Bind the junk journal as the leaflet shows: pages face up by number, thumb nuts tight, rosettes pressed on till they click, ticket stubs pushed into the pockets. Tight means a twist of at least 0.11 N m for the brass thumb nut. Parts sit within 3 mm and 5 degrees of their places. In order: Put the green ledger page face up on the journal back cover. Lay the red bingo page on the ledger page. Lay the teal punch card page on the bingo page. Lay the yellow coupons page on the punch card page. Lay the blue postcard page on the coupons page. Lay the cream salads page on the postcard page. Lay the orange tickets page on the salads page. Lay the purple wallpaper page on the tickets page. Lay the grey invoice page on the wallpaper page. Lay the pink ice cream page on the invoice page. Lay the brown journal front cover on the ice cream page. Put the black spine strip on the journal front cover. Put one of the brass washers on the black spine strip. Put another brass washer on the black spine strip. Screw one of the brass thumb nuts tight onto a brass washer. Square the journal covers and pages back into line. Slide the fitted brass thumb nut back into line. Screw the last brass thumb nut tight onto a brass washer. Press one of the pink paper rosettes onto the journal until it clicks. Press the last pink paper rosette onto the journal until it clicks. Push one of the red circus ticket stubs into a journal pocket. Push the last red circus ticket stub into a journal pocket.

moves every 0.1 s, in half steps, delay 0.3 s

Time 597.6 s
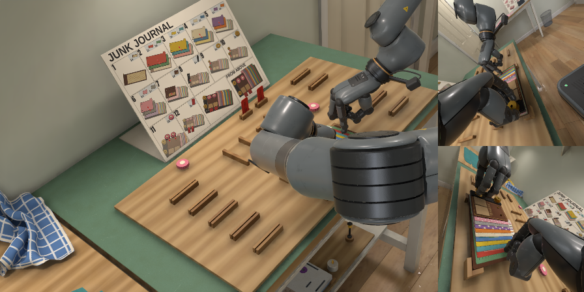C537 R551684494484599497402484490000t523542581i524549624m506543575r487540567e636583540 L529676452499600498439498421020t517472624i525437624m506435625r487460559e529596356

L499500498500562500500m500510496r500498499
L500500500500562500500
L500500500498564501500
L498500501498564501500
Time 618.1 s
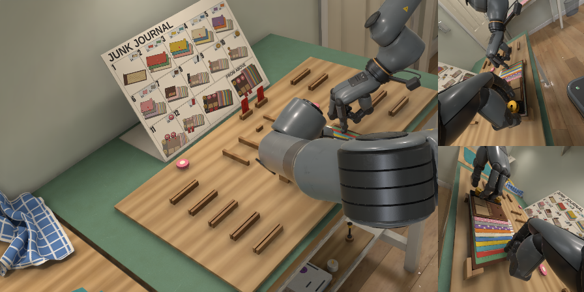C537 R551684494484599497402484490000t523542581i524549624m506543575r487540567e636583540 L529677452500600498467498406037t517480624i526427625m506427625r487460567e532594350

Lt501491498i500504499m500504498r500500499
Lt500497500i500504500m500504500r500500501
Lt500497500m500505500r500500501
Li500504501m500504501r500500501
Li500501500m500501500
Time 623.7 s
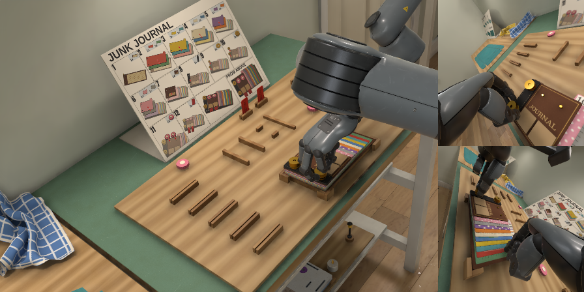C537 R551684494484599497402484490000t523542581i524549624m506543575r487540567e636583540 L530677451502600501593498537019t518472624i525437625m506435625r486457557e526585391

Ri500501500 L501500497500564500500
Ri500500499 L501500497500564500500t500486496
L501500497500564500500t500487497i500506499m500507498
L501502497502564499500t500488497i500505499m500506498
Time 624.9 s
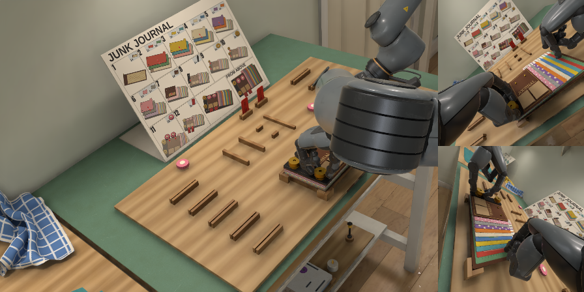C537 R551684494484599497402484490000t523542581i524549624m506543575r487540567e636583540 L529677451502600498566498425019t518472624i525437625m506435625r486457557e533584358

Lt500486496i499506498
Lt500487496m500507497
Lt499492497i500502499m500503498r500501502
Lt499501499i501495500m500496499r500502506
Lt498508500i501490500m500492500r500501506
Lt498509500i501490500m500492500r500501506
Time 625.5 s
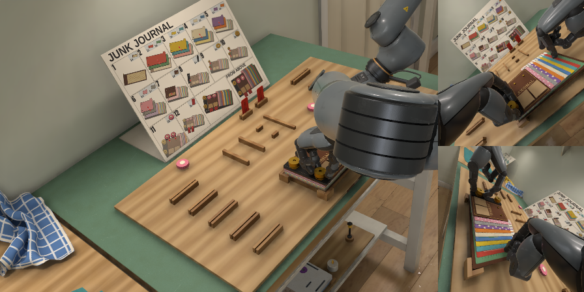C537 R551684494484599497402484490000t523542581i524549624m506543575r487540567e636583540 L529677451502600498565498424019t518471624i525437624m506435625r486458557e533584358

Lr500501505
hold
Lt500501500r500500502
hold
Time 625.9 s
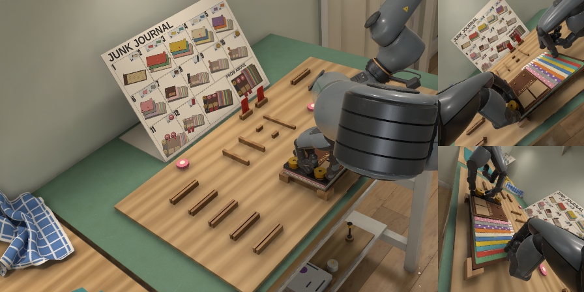C537 R551684494484599497402484490000t523542581i524549624m506543575r487540567e636583540 L529677451502600498565498424034t517478623i526428624m506427624r487459564e533584358

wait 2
L500500500500478500500
L500500500500452500500
L499502503500426500500e477488576
L499502503500404500500
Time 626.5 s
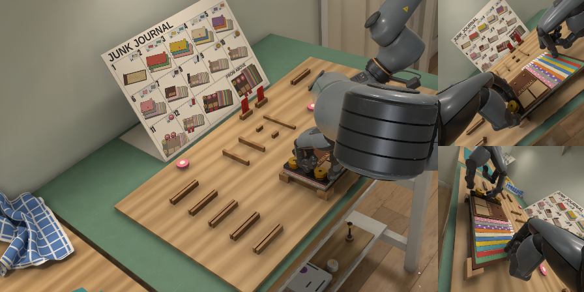C537 R551684494484599497402484490000t523542581i524549624m506543575r487540567e636583540 L529677451502600499570498429038t517480623i526426624m506426624r487460567e532584359

L498500501500394500500
L498500501498392501500e487506608
L498500501498392501500
L498500501498392501500
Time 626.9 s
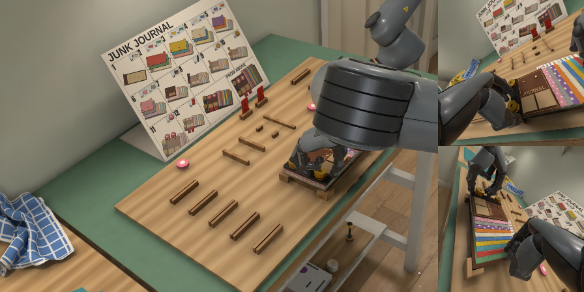C537 R551684494484599497402484490000t523542581i524549624m506543575r487540567e636583540 L530677450503600501597497477038t517480623i526426624m506426624r487460567e528583377

L500502500499392498500
L499502498499392498500e495532549
L499500498500394500500
L499500498500394500500
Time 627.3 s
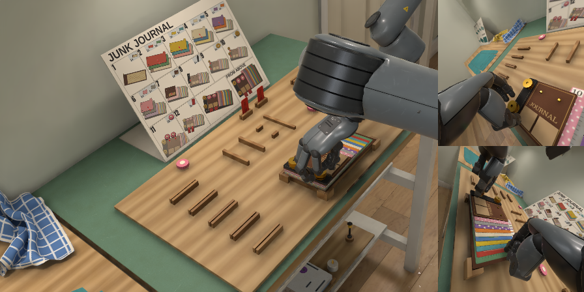C537 R551684494484599497402484490000t523542581i524549624m506543575r487540567e636583540 L530677451501600502584498554038t517480623i526426624m506426624r487460567e526588395

L499502498499394498500
L499502498499394498500
L499502498500394500500e488526479
L501500497500394500500
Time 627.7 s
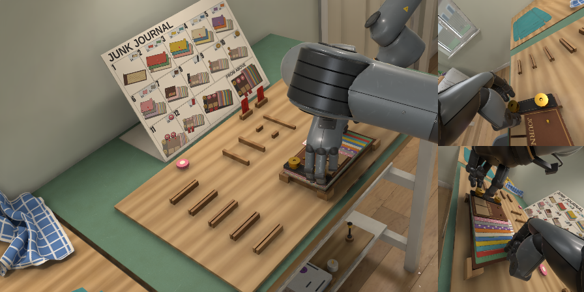C537 R551684494484599497402484490000t523542581i524549624m506543575r487540567e636583540 L531677451500600503518497598038t517480623i526426624m506426624r487460567e524595399

L501500497502394499500
L499502498502394499500
L499502498500394500500e496506430
L501500497501394502500
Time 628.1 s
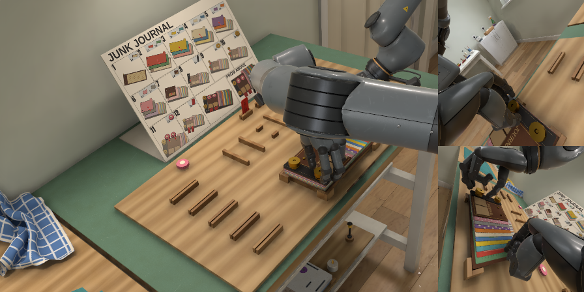C537 R551684494484599497402484490000t523542581i524549624m506543575r487540567e636583540 L531677452498600501442498582038t517480623i526426624m506426624r487460567e522601393

L502500499503394501500
L502500499503392501500
L502500499503392501500
Ri500501499 L503500501503394501500e530484409
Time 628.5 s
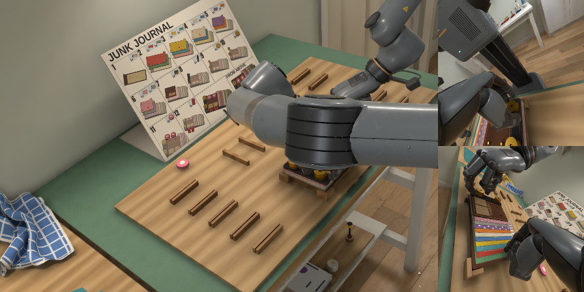C537 R551684494484599497402484490000t523542581i524549624m506543575r487540567e636583540 L530677452497600499401497515038t517480623i526426624m506426624r487460567e521602377

L503500501503394501500
L501498502503398501500
L500498500503416501500
L503498501503440501500
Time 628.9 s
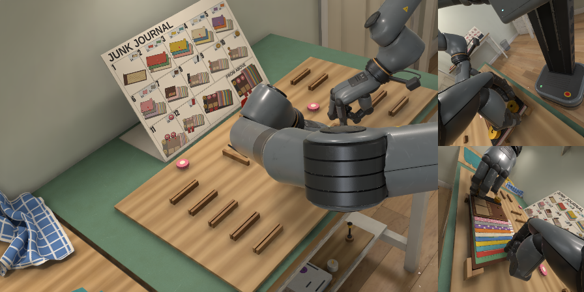C537 R551684494484599497402484490000t523542581i524549624m506543575r487540567e636583540 L529677452498600497421496439038t517480623i526426624m506426624r487460567e527599358

L503498501503468501500
L501500502
hold
L500500500500500500500
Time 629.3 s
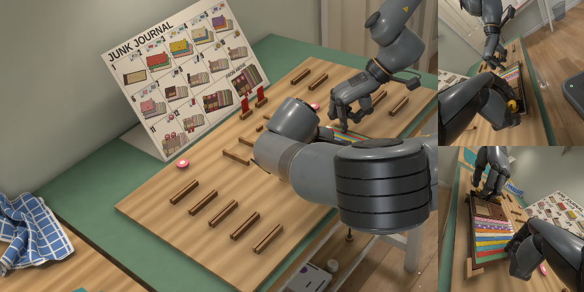C537 R551684494484599497402484490000t523542581i524549625m506543575r487540567e636583540 L529677452500600498466498406038t517480623i526426624m506426624r487460567e532596350

L500500500
hold
Lt500497500i500502500m500502500
Lt500492500i499507500m500508500
Lt500495500i499505500m500505500
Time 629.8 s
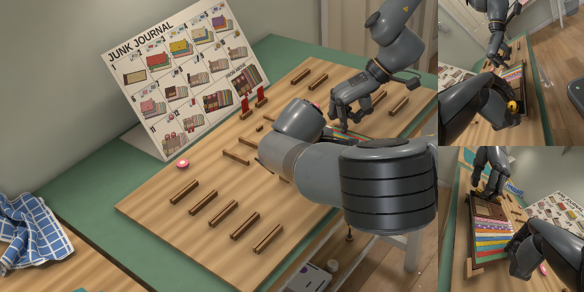C537 R551684494484599497402484490000t523542581i524549624m506543575r487540567e636583540 L529677452500600498467498406038t517480623i526426624m506426624r487460567e532596350

Lt501495499i500501500m500502499r500500499
Lt500500501i500501500m500501500r500500501
Lt500497500i500504500m500504500r500500501
Li500504500m500503501
Lt500495499i500504500m500504500
Li500501500m500501500r500500499
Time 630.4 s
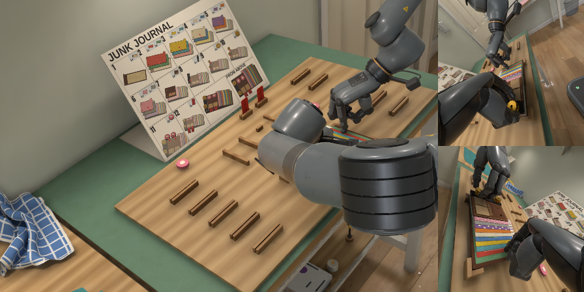C537 R551684494484599497402484490000t523542581i524549624m506543575r487540567e636583540 L529677452500600498467498406027t517475624i526431624m506432624r487460567e532596350

Lt501488497i500504499m500504498r500500497
Lt500495500i500502500m500502500r500500499
Lt501492499m500504499
Lt501485496i499506498m500507497r500500498
Lt500496500i500501500m500501500r500500501
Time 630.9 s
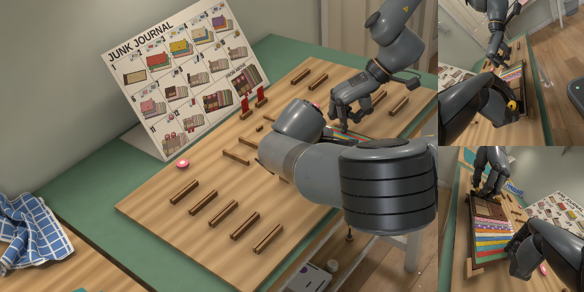C537 R551684494484599497402484490000t523542581i524549624m506543575r487540567e636583540 L529677452500600498467498406022t517474624i525435625m506435625r487460566e532596350

Lt501489497i500504499m500505498r500500499
L500500500500502500500t500496500i500502500m500502500r500500502
L500500500500508500500t501490498i500504499m500504499r500499500
L500500500500518500500t500496500i500502500m500502500r500500501
L500502500500530500500t501490498i500504499m500504499
L500502500500540500500t500496499i500502500m500502500
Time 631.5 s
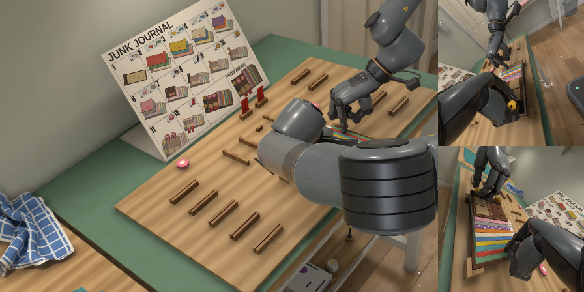C537 R551684494484599497402484490000t523542581i524549624m506543575r487540567e636583540 L529677452499600498465498406022t517474624i525435625m506435625r487460566e532596350

L500502500500550500500t501490498i500504499m500504499e480508531
L500502500500558500500t501485496i499506498m500506497r500500497
L498502501500562500500t501483496i499507498m500507497
L500502500498564501500t501485496i499506498r500500497
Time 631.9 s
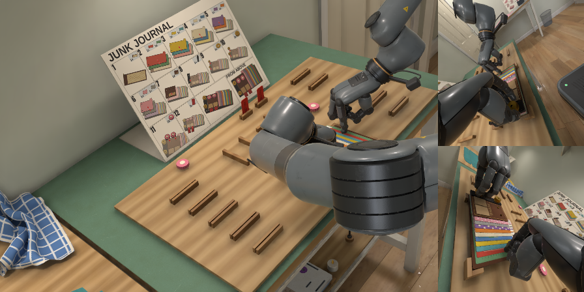C537 R551684494484599497402484490000t523542581i524549624m506543575r487540567e636583540 L529677452499600498440498420022t517474624i525435625m506435625r487460566e529598354

L500502500498564501500t501484496r500500497
L498502501499564498500i499507498r500500497
L498502501499564498500r500500497
L500502500498562501500t501483495r500500497e488500557
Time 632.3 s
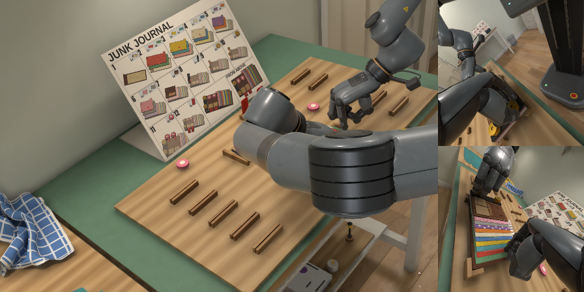C537 R551684494484599497402484490000t523542581i524549624m506543575r487540567e635583540 L530677452498600499410497457021t517473624i525436625m506436625r487460563e524601364

L500502500499562503500
L498502501498564501500r500499498
L498502501498564501500t501482495i499508498m500507497r500499498
L498502501498562501500t501481495m500508497
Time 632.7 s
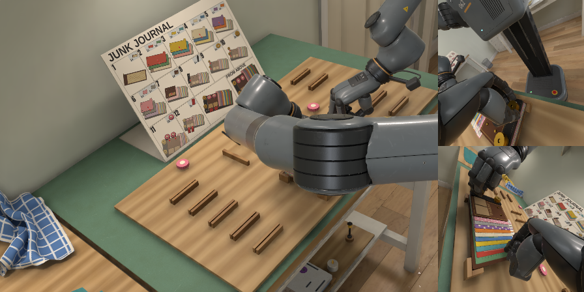C537 R551684494484599497402484490000t523542581i524549624m506543575r487540567e635583540 L530677452498600500400498509021t517473624i525436625m506436624r487460559e521602375

L500502500500562500500i499509498r500499499
L500502500500564500500
L500500500499564503500r500499499e506488544
L498500501499564503500t501482495
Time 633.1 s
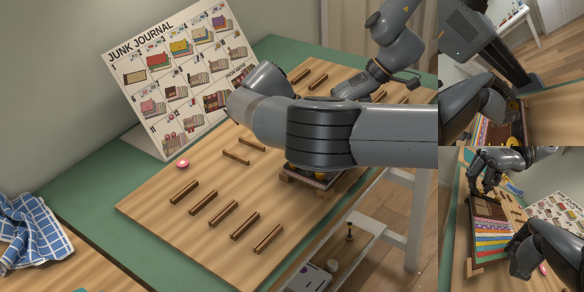C537 R551684494484599497402484490000t523542581i524549624m506543575r487540567e635583540 L531677452498600501412498548020t517473624i525435625m506436624r487459557e521602386

L498500501498564501500t501483496i499508498m500507498
L498502501498562501500t501485496i499507498m500506498
L498502501501562502500t500486496
L500502500501562502500t500487497i499506498m500505498
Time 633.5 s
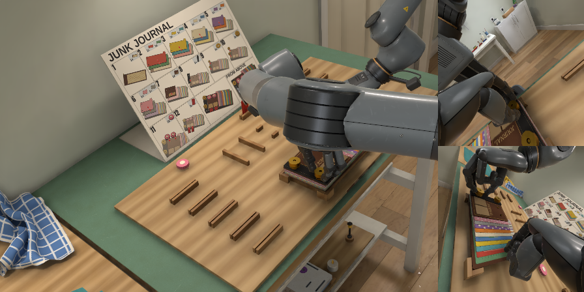C537 R551684494484599497402484490000t523542581i524549625m506543575r487540567e636583540 L531677452499600502445498583020t517472624i525435625m506436624r486458556e522600394

L498502501500562500500t500488497e508478519
L498502501498564501500
L500502500498564501500t501486496i499507498m500506498
L500500500500562500500t501485496i499508498m500507498
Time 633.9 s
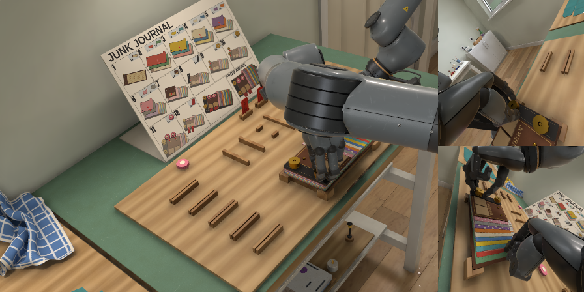C537 R551684494484599497402484490000t523542581i524549625m506543575r487540567e636583540 L531677451500600503489497599020t517472624i525435625m506436624r486458556e523597399

Ri500500499 L498500501500562500500t501483496
L498500501500562500500t501482495i499509497m500508497
L500500500500562500500t501483495
L500500500500562500500t501484496i499508498m500507498
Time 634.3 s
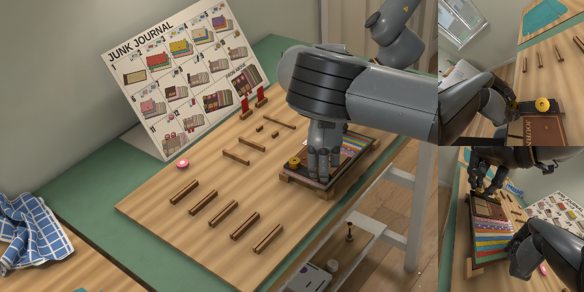C537 R551684494484599497402484490000t523542581i524549625m506543575r487540567e636583540 L531677451501600502536498593020t517472624i525435625m506436625r486458556e525593399

L500500500500562500500
L501500502500562500500
L501500502500562500500t501485496e507476471
L501502502500562500500t501486496i499507498m500506497
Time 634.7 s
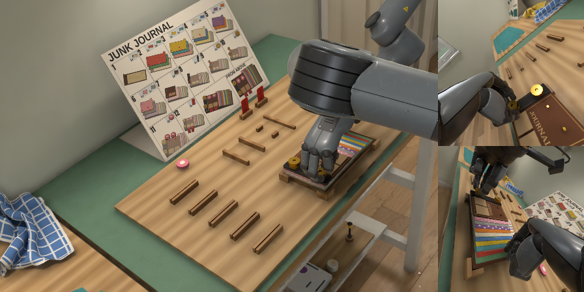C537 R551684494484599497402484490000t523542581i524549625m506543575r487540567e636583540 L531677450502600502575498566020t517472624i525435625m506436625r486458556e525589396

L501502502500562500500t501488497m500506498
L500500500502562499500t501489497i499506498m500505498
L500500500502562499500t501488497i499507498m500506498
L501500502500562500500t502487497
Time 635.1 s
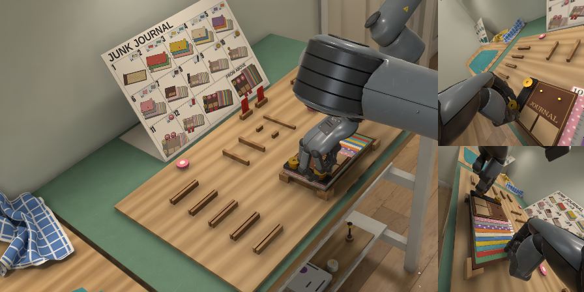C537 R551684494484599497402484490000t523542581i524549624m506543575r487540567e636583540 L530677450502600501597498525020t516472624i525434625m506435625r486458556e527584388

L501500502500562500500t502485496i499508498m500507497
L501500502500562500500t502484496i499509498e513494438
L501500502500562500500
Ri500502500 L503500501500560500500
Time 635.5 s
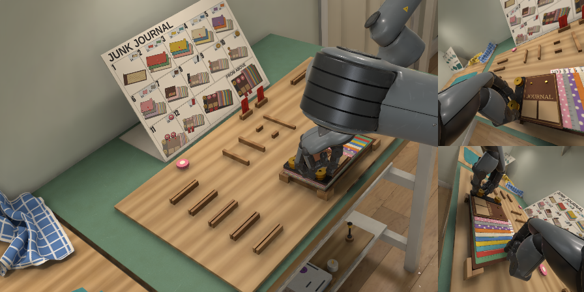C537 R551684494484599497402484490000t523542581i524549624m506543575r487540567e636583540 L530677450502600500598498478020t516472624i525434625m506435625r486458556e528583375

L502500499502554499500t502485496
L500500500502546499500i499508498m500507498
L501500502500534500500t502486497
L501500502500522500500t502487497i499507498
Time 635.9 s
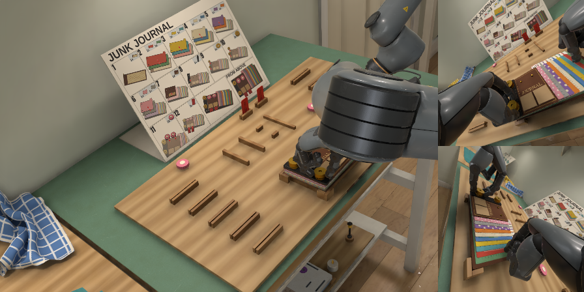C537 R551684494484599497402484490000t523542581i524549624m506543575r487540567e636583540 L529677451502600499578498438020t515472624i525435625m506435625r486458556e531584362

L501500502500512500500m500506498
Lt502488497e501494502
Lt502489497i500506498
Lt502490498i500505499
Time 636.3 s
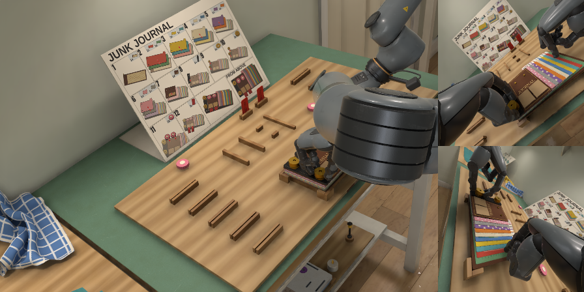C537 R551684494484599497402484490000t523542581i524549624m506543575r487540567e636583540 L529677451501600498565498424020t515472624i525435625m506435625r486458556e533585357

Lm500505499
Lt502494498i500502499m500502499r500501503
Lt502502499i500496499m500496499r500501505
Lt501507500i501492500m500492500r500503507
Lt501508500i501492500m500492500r500502507
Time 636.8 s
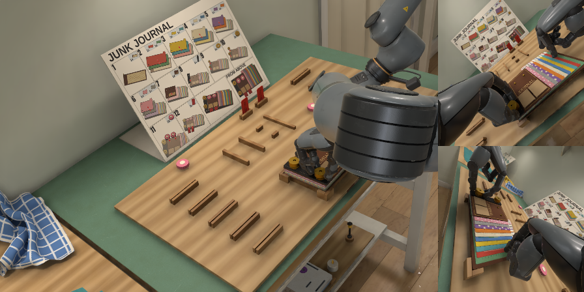C537 R551684494484599497402484490000t523542581i524549624m506543575r487540567e636583540 L529677451501600499565498424021t515472624i525435625m506435625r487458557e533584357

Lt500506500r500500506
hold
Lm500499500
hold
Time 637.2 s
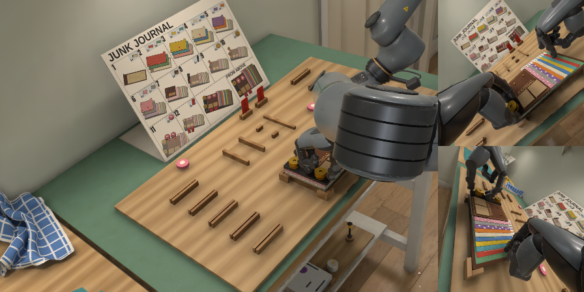C537 R551684494484599497402484490000t523542581i524549625m506543575r487540567e636583540 L529677451501600499565498424036t517479624i526427624m506427625r487460565e533584358

hold
L499502498500478500500
L498502501500452500500
L499500503500424500500
L498500501500402500500e477492601
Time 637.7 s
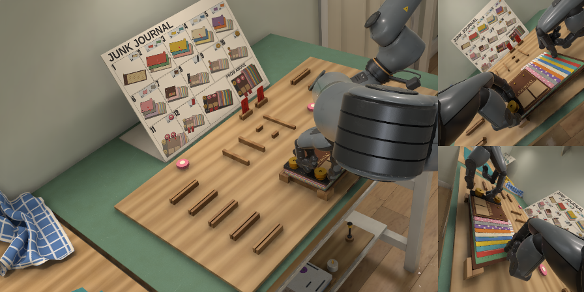C537 R551684494484599497402484490000t523542581i524549624m506543575r487540567e636583540 L529677451502600499570498428037t517480623i526426624m506426625r487459567e532584359

L498500501500394500500
L498500501498392501500
L498500501498392501500e490516599
L498500501500392500500
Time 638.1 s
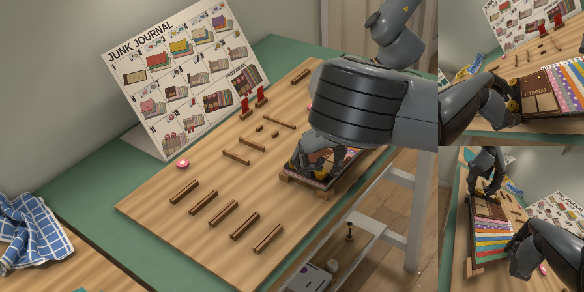C537 R551684494484599497402484490000t523542581i524549625m506543575r487540567e636583540 L530677450503600501599497487037t517480623i526426624m506426625r487459567e528583377

L499500498500392500500
Ri500501500 L499502498499394498500
L499502498499394498500e493532536
L499502498499394498500
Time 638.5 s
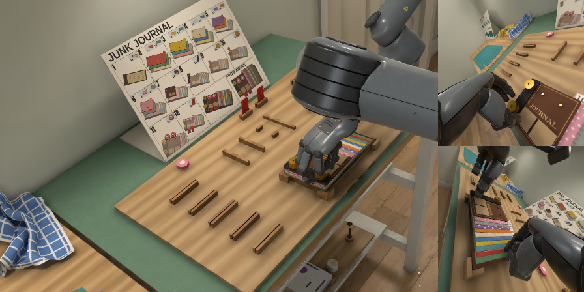C537 R551684494484599497402484490000t523542581i524549625m506543575r487540567e636583540 L531677451501600503571497570037t517480623i526426624m506426625r487459567e526588394

L499500498500394500500
L499500498500394500500
L499500498500394500500
L499502498500394500500e490522468
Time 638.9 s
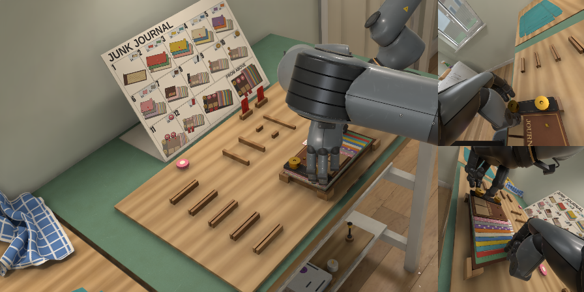C537 R551684494484599497402484490000t523542581i524549625m506543575r487540567e636583540 L531677451499600503499497600037t517480623i526426624m506426625r487459567e524596399

L499502498502394499500
L499500498502394499500
L501500497502394499500
L501500497502394499500
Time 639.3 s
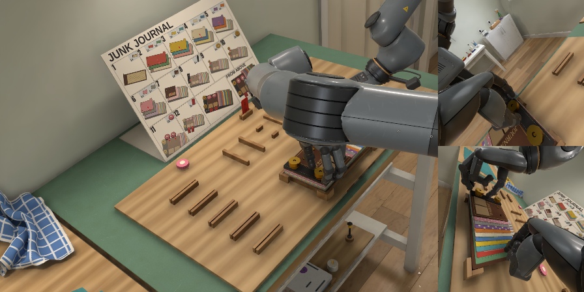C537 R551684494484599497402484490000t523542581i524549625m506543575r487540567e636583540 L531677452498600501434497575037t517480623i526426624m506426625r487459567e521601393

L502500499502392499500e506496413
L502500499502392499500
L502500499501394502500
L502502499501394502500
